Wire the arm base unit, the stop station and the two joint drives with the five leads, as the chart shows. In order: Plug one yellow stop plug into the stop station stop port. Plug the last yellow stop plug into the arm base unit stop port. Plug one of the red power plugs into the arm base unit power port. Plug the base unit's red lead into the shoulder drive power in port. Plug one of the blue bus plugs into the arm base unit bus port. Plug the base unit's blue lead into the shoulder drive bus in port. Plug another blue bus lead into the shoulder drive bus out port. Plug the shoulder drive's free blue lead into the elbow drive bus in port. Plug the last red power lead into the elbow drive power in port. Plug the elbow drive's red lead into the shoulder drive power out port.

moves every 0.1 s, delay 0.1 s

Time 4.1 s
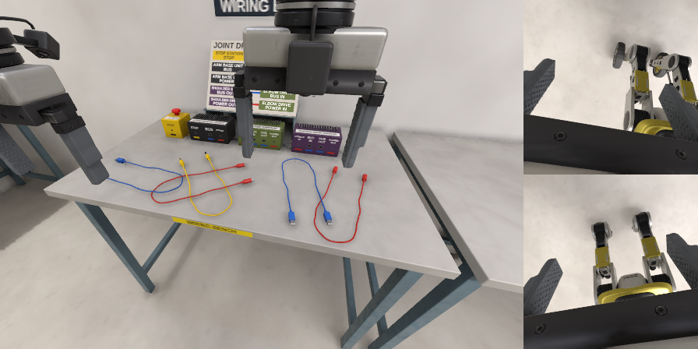C537 R511534304500600500599500483110e578492280 L432542305500600500599500483110e384494252 E510537

hold
B503500505
B510500517
B519501534
L499501501 B527501549
B534502560
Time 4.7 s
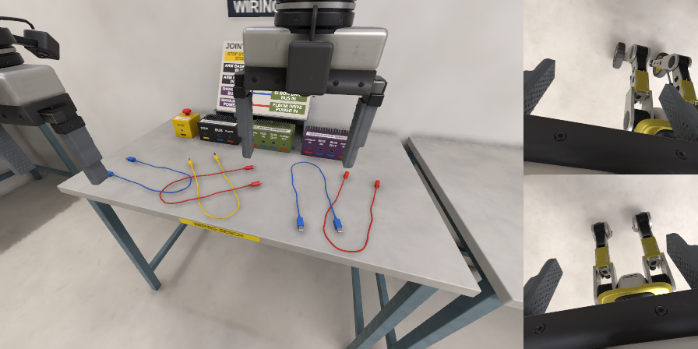C537 R511534304500600500599500483110e578492278 L432542305500600500599500483110e384494253 E510537

R499500501 B538502568
R499500501 B539502570
L499500500 B538502568
B534502561
B528502550
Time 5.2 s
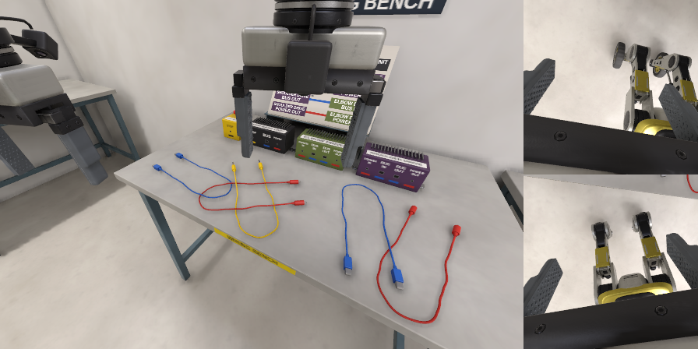C537 R510534304500600500599500483110e578492276 L432542305500600500599500483110e384494252 E510537

R500500499 L500500500 B519501535
B510500518
L501499499 B504500501
L502499499 B504500486
R501500500 B509500472
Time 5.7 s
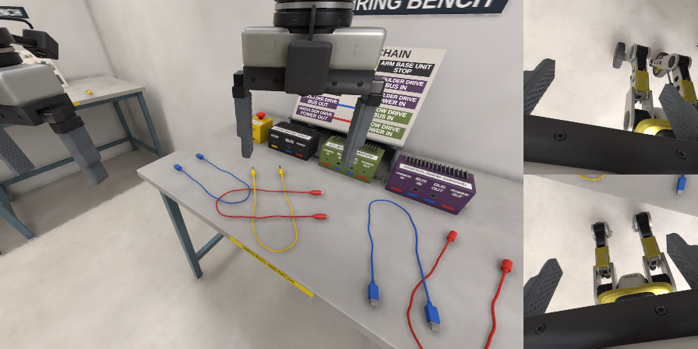C537 R510534304500600500599500483110e577492281 L432542305500600500599500483110e384494251 E510537

L501501502 B515500459
B520499447
R501500501 B524499438
R502500500 B526498431
L501500501 B528498427
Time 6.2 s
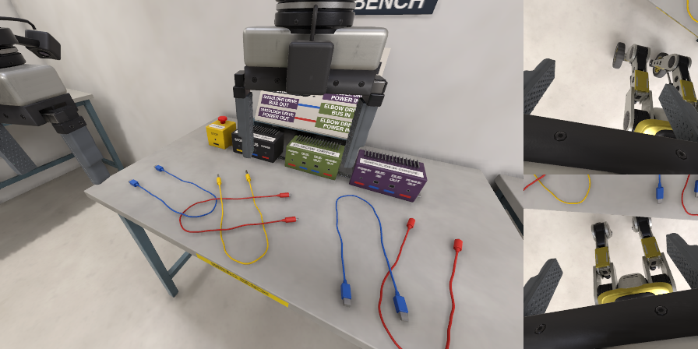C537 R511534304500600500599500483110e576492281 L432542305500600500599500483110e383494248 E510537

B528498424
B528498425
B526498428
B524499435
B521499443
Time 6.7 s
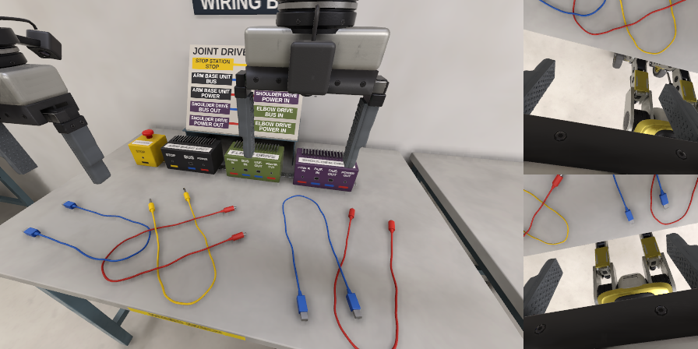C537 R511534304500600500599500483110e576492281 L432542305500600500599500483110e383493248 E510537

B517499454
B513499466
R499500499 L499499498 B507500480
hold
hold
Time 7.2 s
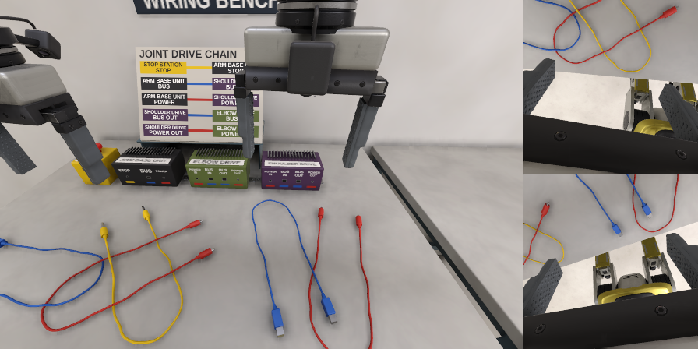C537 R511534304500600500599500483110e578492280 L432542305500600500599500483110e384494251 E510537

hold
hold
R500500501
hold
hold
hold
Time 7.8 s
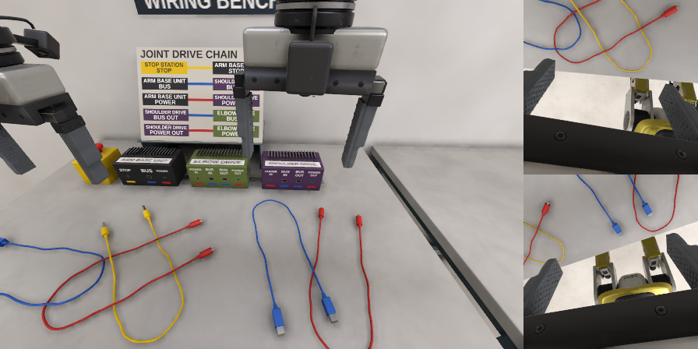C537 R511534304500600500599500483110e578492280 L432542305500600500599500483110e384494252 E510537

E504502
E523513
E550529
E571542
E573543
E553531
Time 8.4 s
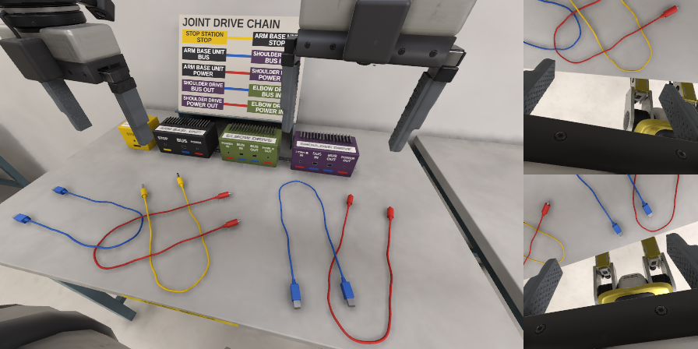C544 R525532301500600500593500464110e586490265 L449539318500600500593500464110e391491276 E522544

hold
hold
hold
hold
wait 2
L497509505502496499460
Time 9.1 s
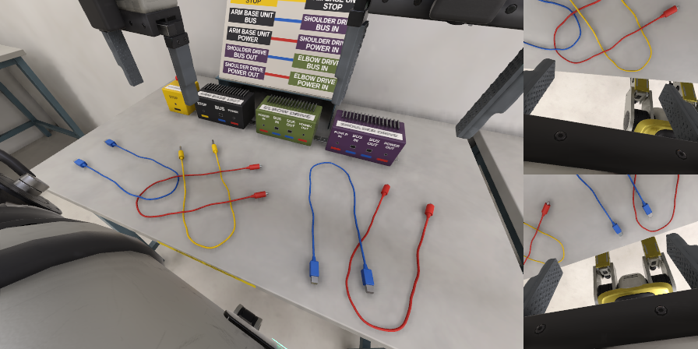C549 R535530298500600500587500451110e590488253 L462538326500600500587500451110e398490292 E530549

L494518512504492498460
L490527517507489497460
L488532521509487496460
L488534523509485496500
L488534524509485497500
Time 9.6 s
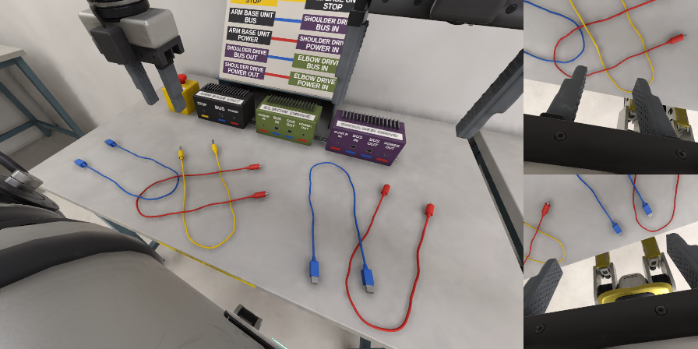C549 R535530298500600500587500451110e590488253 L458548332504599510594500465034e393499292 E530549

L487534526510485498500
L486534528510485499500
L486534528510485499500
L485534526510485500500
L485533523510485500500
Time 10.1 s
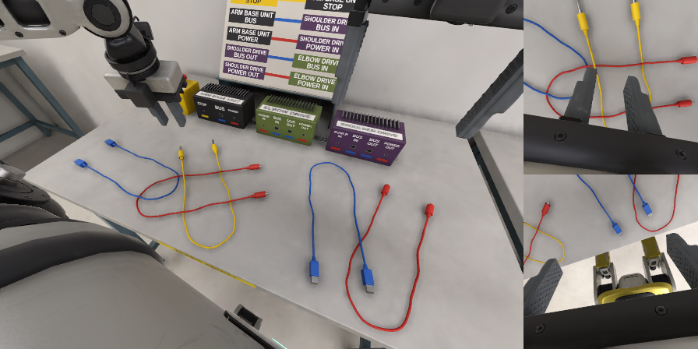C549 R535530298500600500587500451110e591488253 L451567346502596527600500492030e389508292 E530549

L485533520510485500500
L485534517510485501500
L486533515510486502500
L487530514509487502500
L487526514507488502500
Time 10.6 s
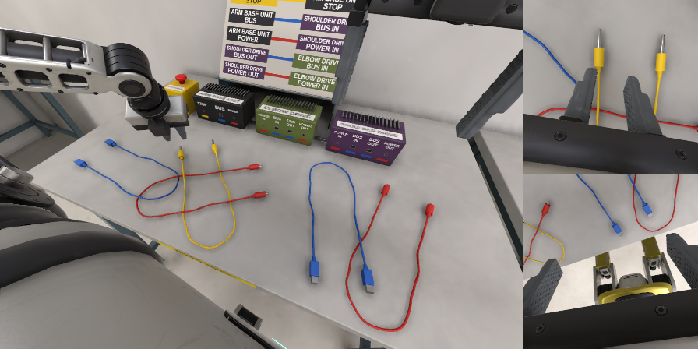C549 R535530298500600500587500451110e590488253 L443585357492590543598500519030e390514296 E530549

L490520512506491502500
L493513509504494501500
L497507504502497500500
hold
hold
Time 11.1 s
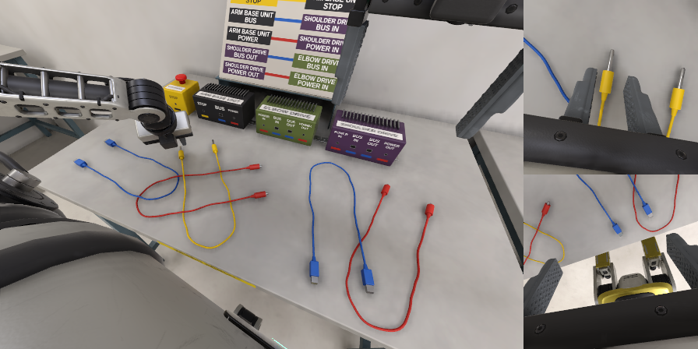C549 R535530298500600500587500451110e590488253 L439594362483585549594500533030e390523300 E530549

hold
L499512501
L499523501
L500525501
L500520501
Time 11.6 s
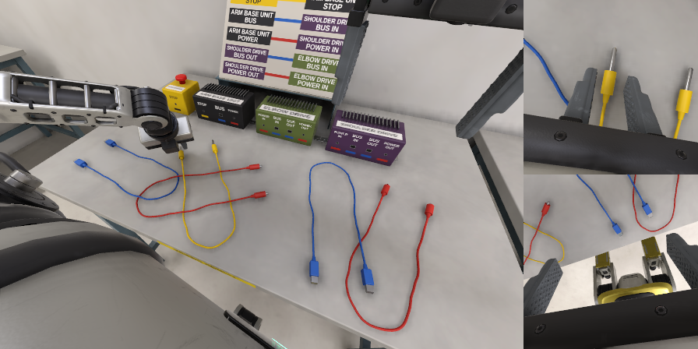C549 R535530298500600500587500451110e590488253 L439599362483586549595500533030e390526300 E530549

L500514500
L500507500
L500503501
hold
hold
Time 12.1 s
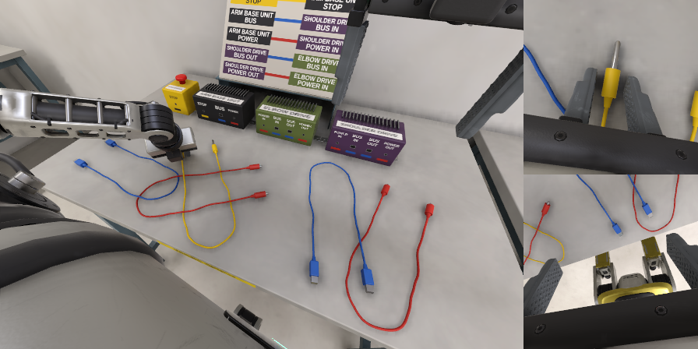C549 R535530298500600500587500451110e590488254 L439605362483585549594500533030e391531301 E530549

L500501501500500500470
hold
hold
L500501500
L500499501
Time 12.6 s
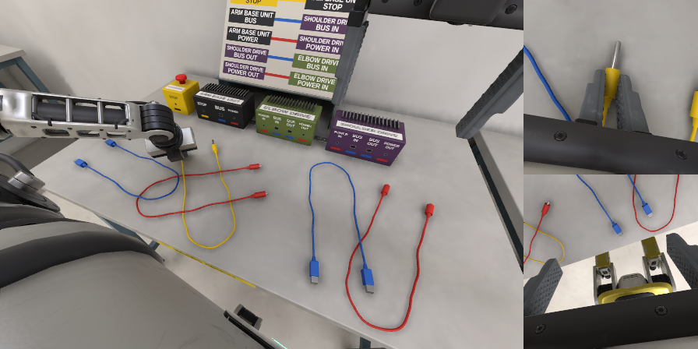C549 R535530298500600500587500451110e590488254 L439605363483585549594500533013e391531301 E530549

L498489504500502500500
L496475509500504500500
L492464516500510500500
L487462524500516500500
L480468532500518500500
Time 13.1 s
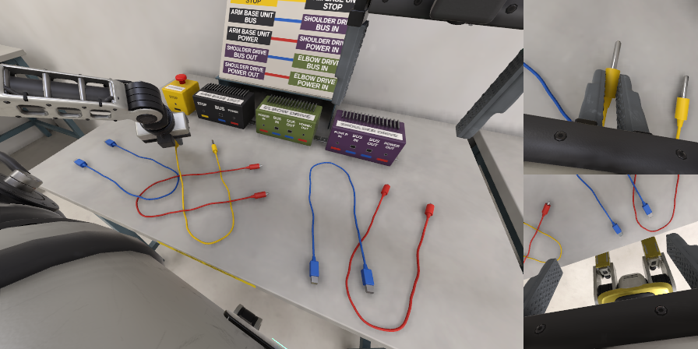C549 R535530298500600500587500451110e590488253 L436594367488585551597500523013e390522300 E530549

L475478538500518500500
L473488542500518500500
L472496543500519500500
L473502544501519500500
L475507544501518501500
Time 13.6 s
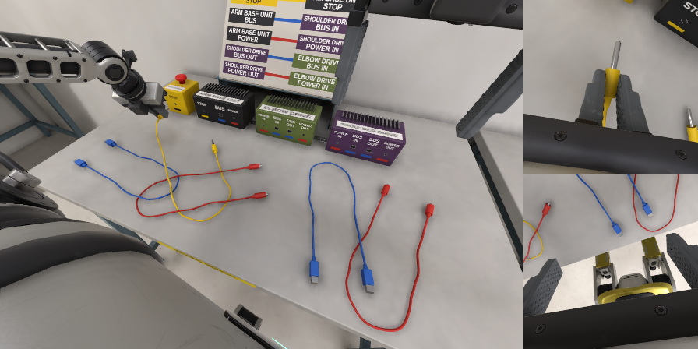C549 R535530298500600500587500451110e590488253 L422586388506586551599500489013e390515298 E530549

L482514539501516501500
L489521531500514500500
L498521522500511501500
L503518515500508501500
L504513509
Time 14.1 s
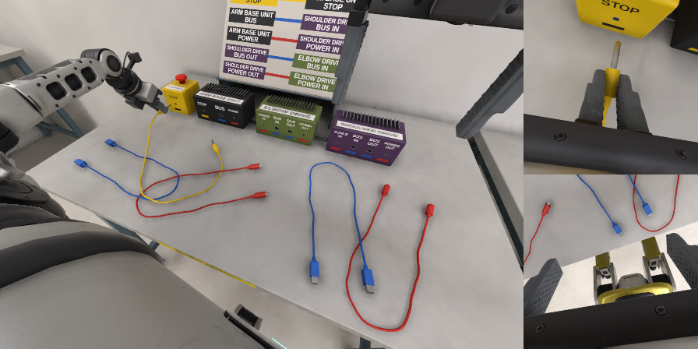C549 R535530298500600500587500451110e591488253 L416594405519585549593499464013e396544306 E530549

L503508505
hold
L500501500
hold
hold
L498499506501500500500
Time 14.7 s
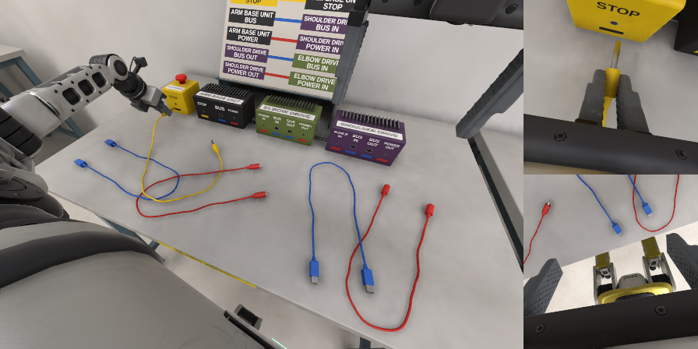C549 R535530298500600500587500451110e590488253 L417597407520585548593500463013e399548309 E530549

L497499511502500499500
L499499511502500499500
L501500508
L503500508
L504500510
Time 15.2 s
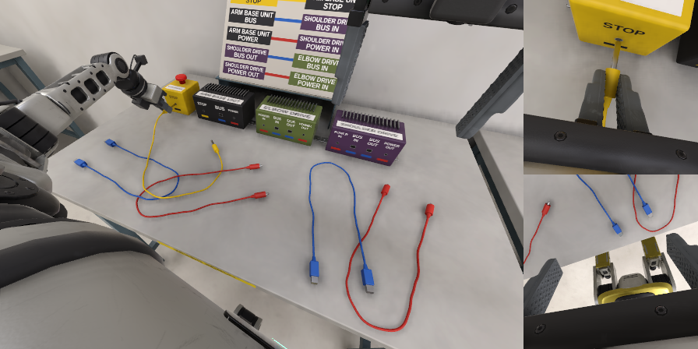C549 R535530298500600500587500451110e590488253 L416597412520584550593500463013e403550311 E530549

L504500511
L504500510
L504500511
L505500513
L505499513
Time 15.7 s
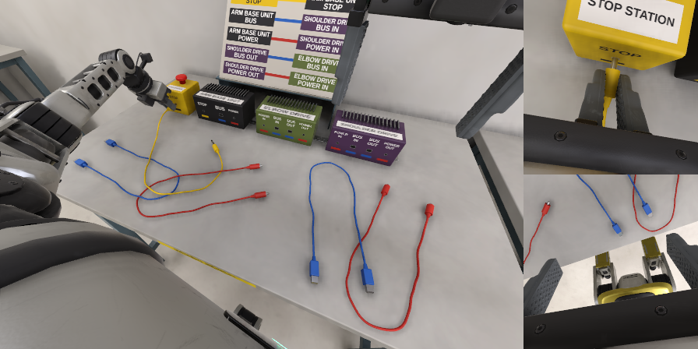C549 R535530298500600500587500451110e590488254 L418597416520585549593500462013e409552317 E530549

L506499515
hold
hold
L501499502
L500499499
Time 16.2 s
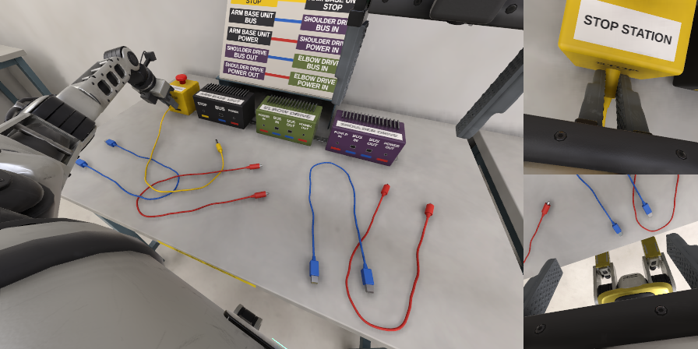C549 R535530298500600500587500451110e591488254 L419597419520585549593500463013e414551321 E530549

L499499497
L499499496
hold
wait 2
L500499499500500500500
hold
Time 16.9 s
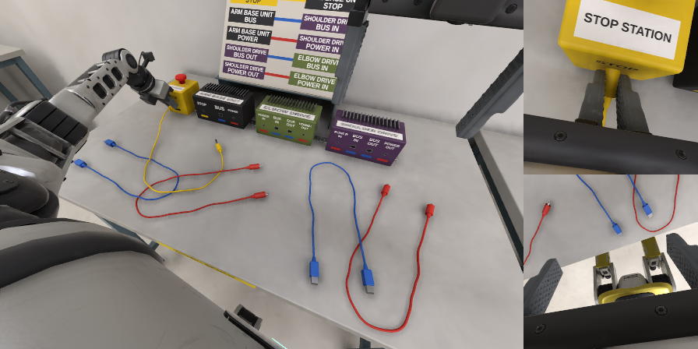C549 R535530298500600500587500451110e590488253 L419597418520584551593500463013e411552318 E530549

hold
hold
L500500500
hold
hold
hold
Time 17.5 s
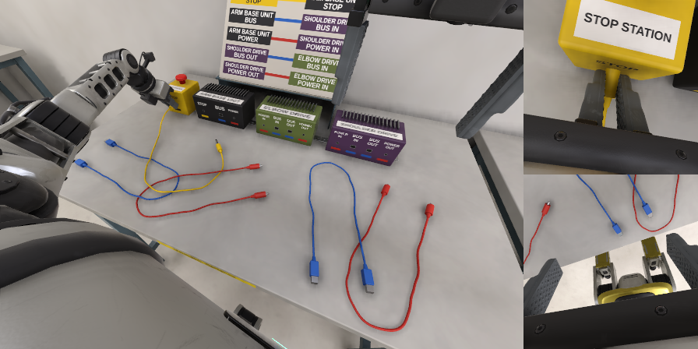C549 R535530298500600500587500451110e590488253 L419597419520584551593500463013e412552319 E530549

L500500500500500500517
hold
hold
hold
L500497498
L498486492499500500500
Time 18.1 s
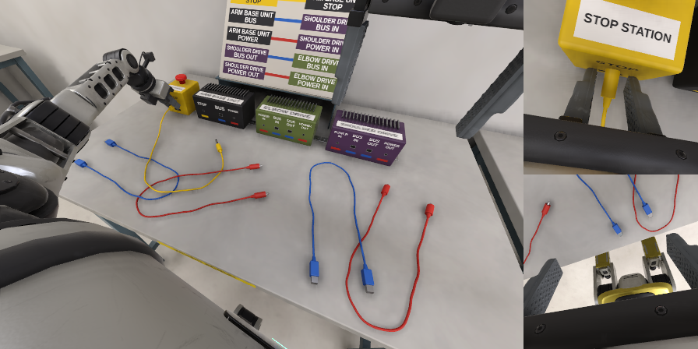C549 R535530298500600500587500451110e590488253 L419597419520584551593500463030e412552318 E530549

L498474484499498500500
L507470475497492501500
L520475467496487501500
L532486464495484501500
L538495463494483501500
